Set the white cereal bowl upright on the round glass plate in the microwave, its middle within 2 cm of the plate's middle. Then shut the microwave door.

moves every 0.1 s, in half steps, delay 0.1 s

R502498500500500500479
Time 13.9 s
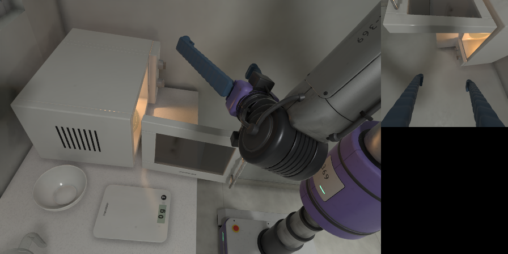C547 R530587404494529596403475501190e587462323

R495498495494500503500
R486500486487500508500
R476504474478500512500
R459508462470498517500
R450510451461498522500
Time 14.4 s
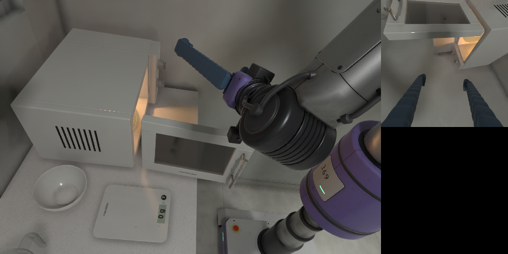C547 R525588399492540591405469505169e591458325

R441512445453500526500
R438512441450500526500
R431512438450500526500
R433512436450500526500
R433514436448502527500
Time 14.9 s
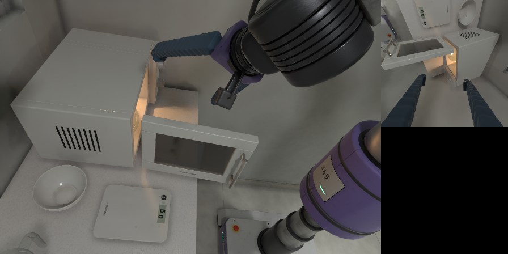C547 R508593383480571568415453523169e606448336

R433514436448504527500
R433514438448506527500
R433516436448508527500
R435518435448510527500
R435520435450512526500
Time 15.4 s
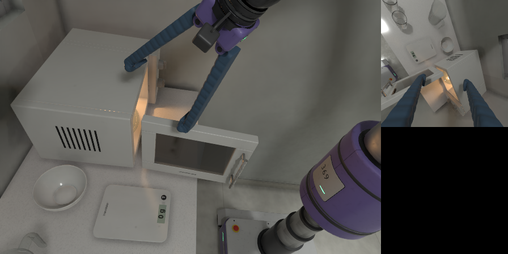C547 R488599364463588529431453555169e614443348

R433520434450514528500
R438520439453514526500
R444520444459516523500
R447518448463518522500
R454518453469516519500
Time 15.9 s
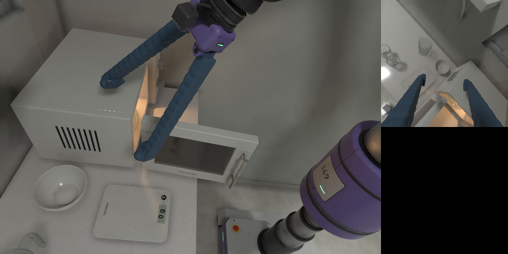C547 R471604349448585503450466579169e610444352

R461518458472516517500
R463520457474518516500
R464520455480520515500
R467518459482520515500
R467516461484522515500
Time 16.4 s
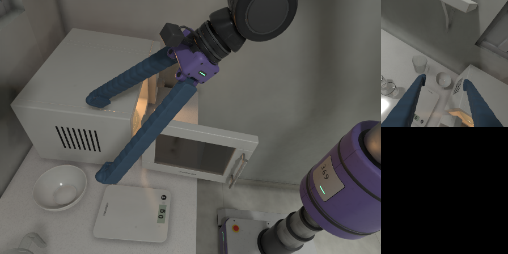C547 R459609338436576495469480593169e601448351

R461520460484524515500
R451526459484530517500
R444534464483536519500
R443544473483542521500
R443552483485546523500
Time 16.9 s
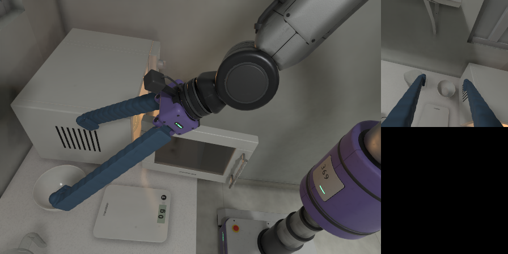C547 R446618328425566505500493600169e588458339

R447558496489544522500
R450562506493540521500
R456562519500534522500
R462564528503530522500
R467564536507526517500
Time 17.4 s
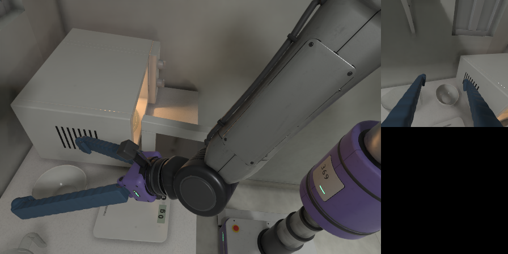C547 R431638330421552532540504591169e563488315

R474560539512518514500
R483546531512510510500
R489532522509506507500
R496518515507504505500
hold
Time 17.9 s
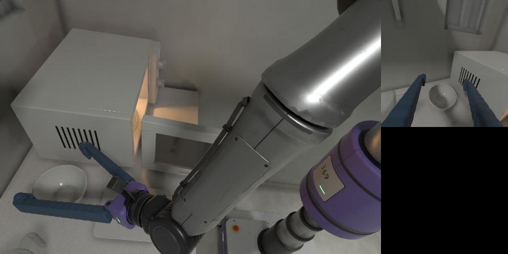C547 R426650338422543545550500587169e552508308

hold
hold
hold
hold
hold
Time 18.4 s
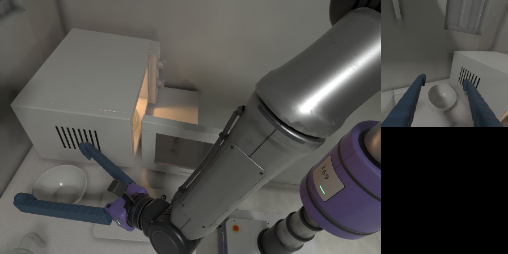C547 R426651338421542545550500587169e552508308

R504492501
hold
hold
hold
R500498500
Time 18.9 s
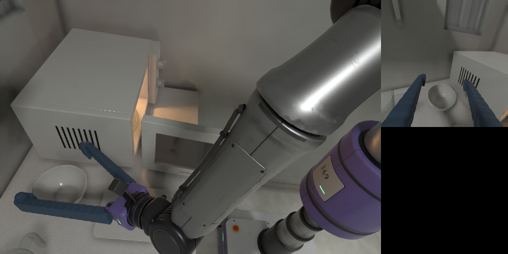C547 R426650338421542545550500587169e552508308

R500510502
R498526502
R494546503
R491558506
R491560506
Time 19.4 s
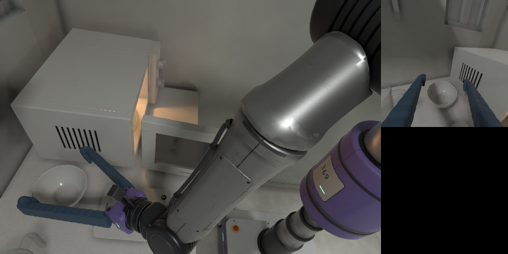C547 R424661339422542546550500586169e547517307

R492556503
R494544501
R496536503
R496526503
R500522500
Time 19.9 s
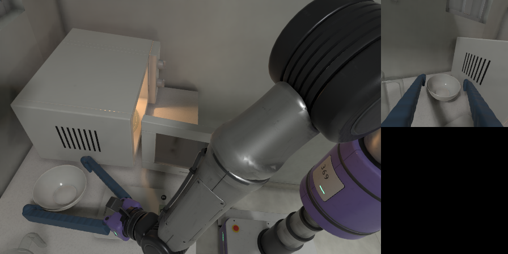C547 R422673340422542546550500586169e543527306

R500510500
R502500500
hold
R502496500500500500460
R502496500500500500460
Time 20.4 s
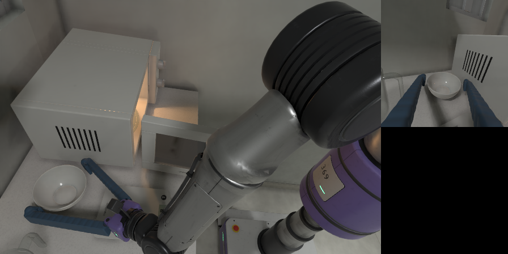C547 R422675340421542546550500587160e542530307

R502496500500500500460
R502496500500500500490
R502494500500500500490
R502480500498500500490
R504460497
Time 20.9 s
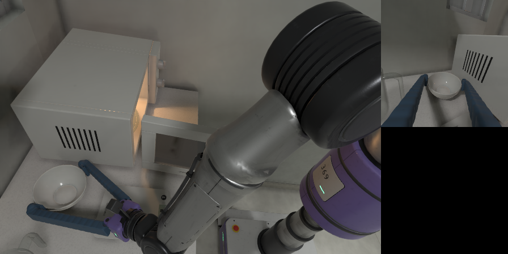C547 R422675339421542546550500587151e542530307

R507438495500498500500
R511422490500496500500
R513420490500496500500
R515426490500494500500
R515442492502494500500
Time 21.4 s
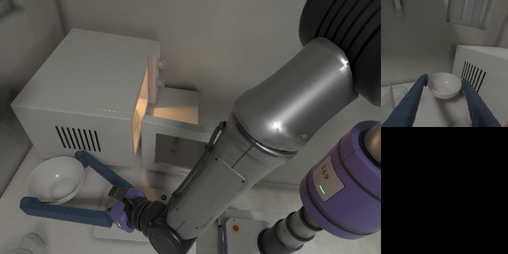C547 R424656337419542541546501589151e549512309

R511460494
R506478497500500500500
hold
hold
hold
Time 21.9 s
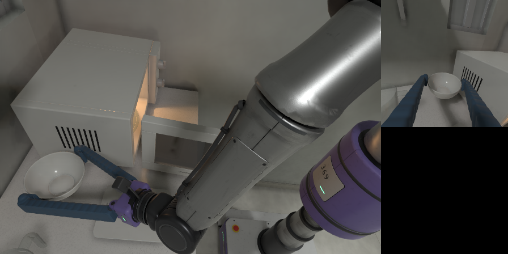C547 R425651336419542540545500589151e551507310

hold
hold
R508480497500496500500
R513460494500494500500
R523438494500492500500
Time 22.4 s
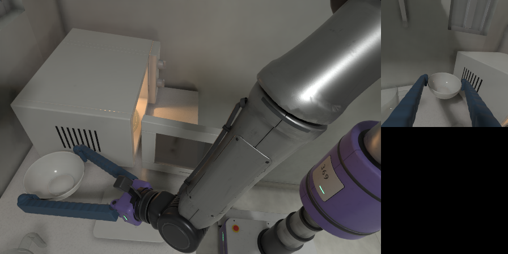C547 R426648336418542538542500591151e553503311

R529424493500488500500
R538412494500484498500
R544402499500482500500
R550400508500480500500
R551404516502478500500
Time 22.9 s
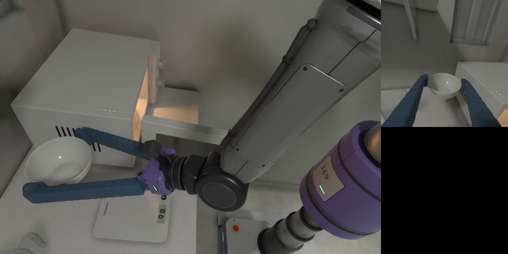C547 R437624335412542524526500597151e568479323

R554410532502478500500
R560418543500478500500
R562428557500478500500
R561438565500480500500
R558450570500482500500
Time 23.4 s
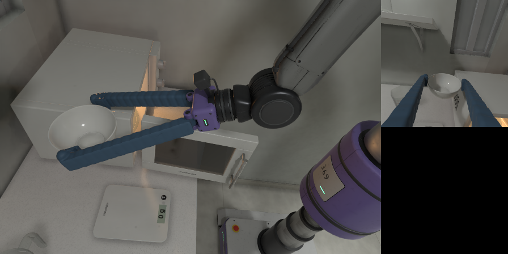C547 R453605347409542504504500600151e586458347

R556460570500482500500
R554470570500484500500
R550476571502488500500
R550482569502488500500
R550488569500488500500
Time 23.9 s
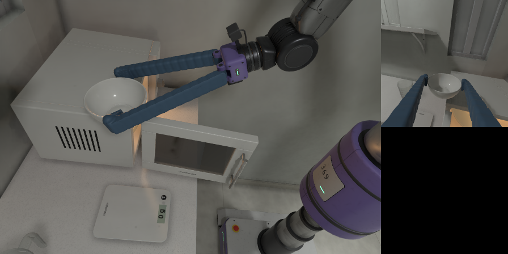C547 R467598366410543490489500599151e598451370

R551494569500488500500
R554502570500490502500
R554506570502492502500
R554514572502492500500
R560524571500490498500
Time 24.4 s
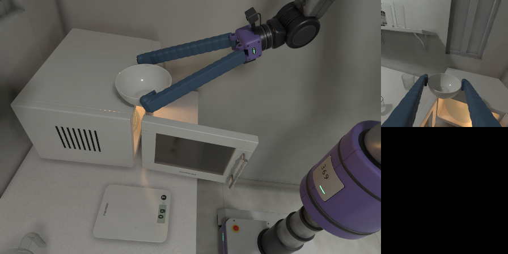C547 R482600385412542480478500597151e604452391

R562534573500492500500
R560546571500496500500
R555560564500498500500
R548572557
R536582549502502498500
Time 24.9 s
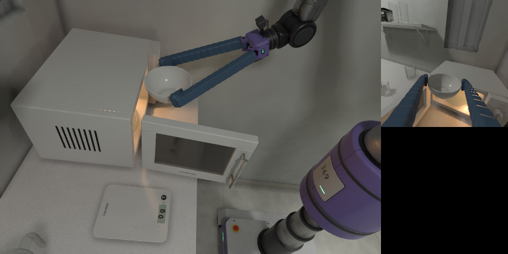C547 R498616403412541475473500596151e602465419

R521590541502506498500
R503588530502510498500
R483574523500512498500
R476554514500512498500
R475530508502510498500
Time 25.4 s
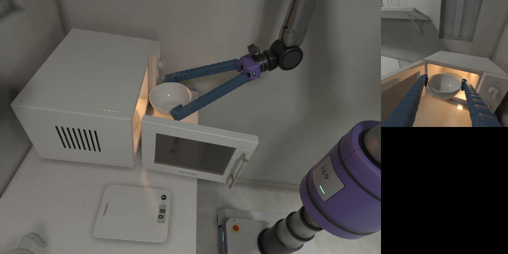C547 R497638411411542482480501598151e588486434

R482514503
hold
hold
hold
R502494500
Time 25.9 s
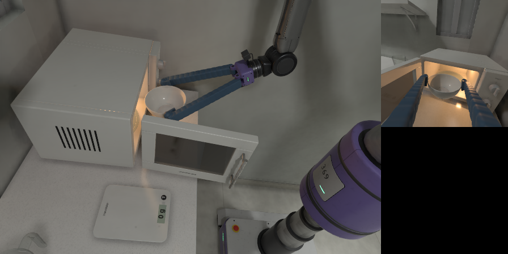C547 R494641412411543484482500598151e584487432

R494498501500502500500
R480502501498504502500
R460506502499506504500
R442512503501508508500
R424518504501512508500
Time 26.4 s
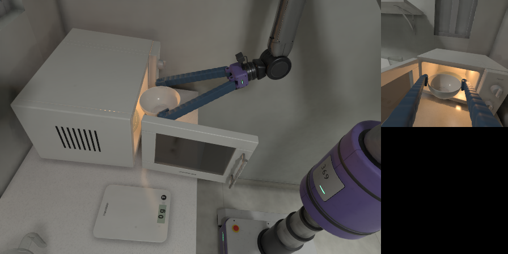C547 R487642412410541487486500599151e580490431

R412520504500514510500
R406524505500514510500
R404526505499514508500
R401526504499514508500
R403524503501514506500
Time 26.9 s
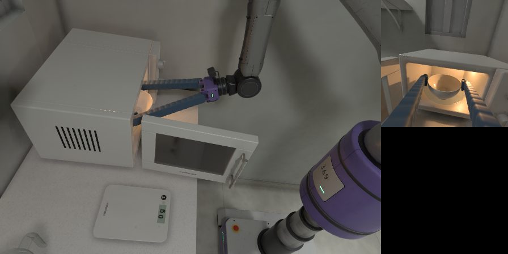C547 R459652413405532498498501600151e557509417

R410524504501512506500
R423520502
R439516502500504502500
R458512503
R474512502
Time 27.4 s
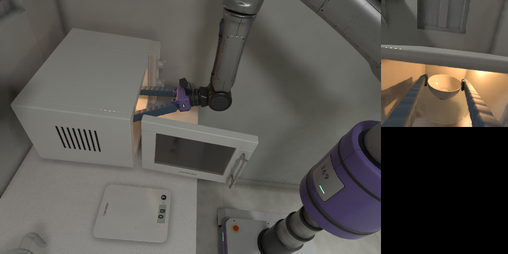C547 R439658414404529503503500600151e548519409

R486512500
R496508501
R502502500
R502500500500500500532
R502498500
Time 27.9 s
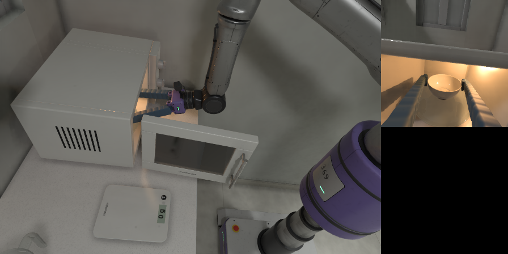C547 R436661414404529503503500600156e546523408

hold
hold
R510494500
R526492500
R546488499498502498500
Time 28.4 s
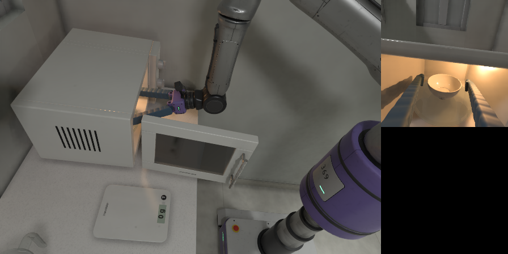C547 R439661414404529503504500600183e546522408

R568484497491504495500
R584480495487506492500
R596474495484506488500
R598472494483506484500
R589472498485506484500
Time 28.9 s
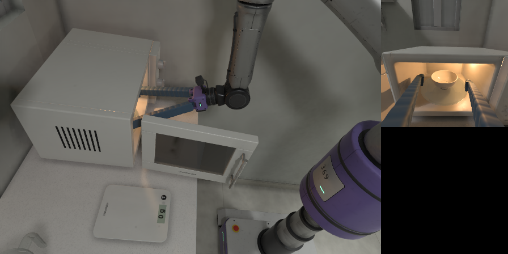C547 R462656413408538505510511599183e555507410

R571476499490504485500
R548480498494502489500
R531486501497500492500
R514492502
hold
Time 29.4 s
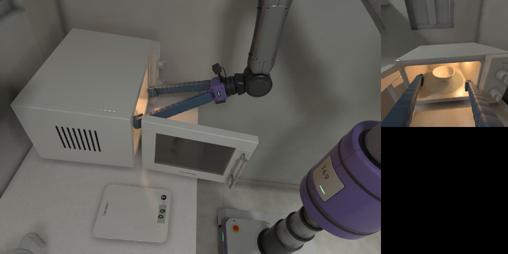C547 R474652413411546505514516598183e563495411

R500496498
hold
hold
R516490501499500496460
R535480501498502490460
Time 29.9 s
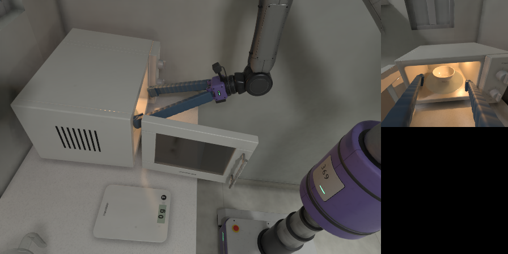C547 R474652413412547505514516598181e564493411

R555466501497502484460
R563456500499500482460
R562452496499498480460
R557448491499500478460
R552444484500500478460
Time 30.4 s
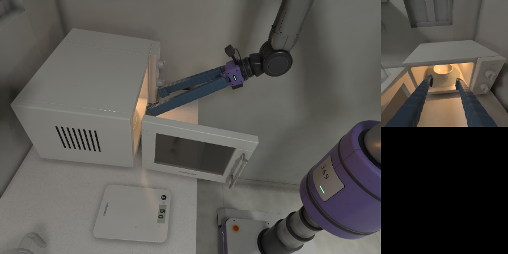C547 R490641413420560505517515598086e584469403

R547440474501500480460
R543440467499500480460
R542436459501500480460
R541434451501500480471
R541434441501500480500
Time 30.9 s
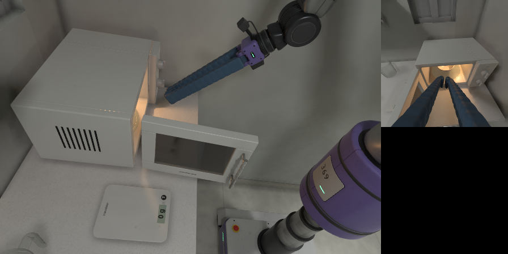C547 R501627404431572505519511598000e604450386

R542436431501500480500
R540438421501500482500
R539446413501500482500
R538460409501498482500
R536476405501498484500
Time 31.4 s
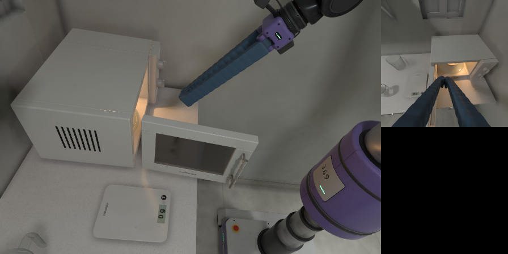C547 R513609382446584508522504598000e636435362

R533492402502498486500
R536508393501498484500
R539518390501498484500
R542532398501498482500
R545548414499498482500
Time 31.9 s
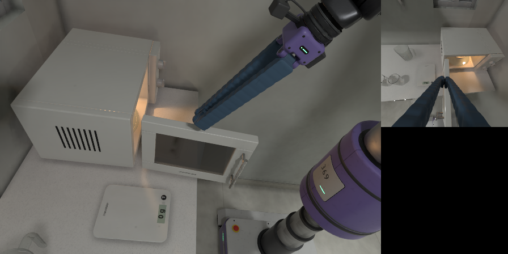C547 R522609359457589513522497597000e641434354

R544566432499498482500
R545578450501498482500
R540582473500498486500
R534576497498498488500
R530556522496500490500
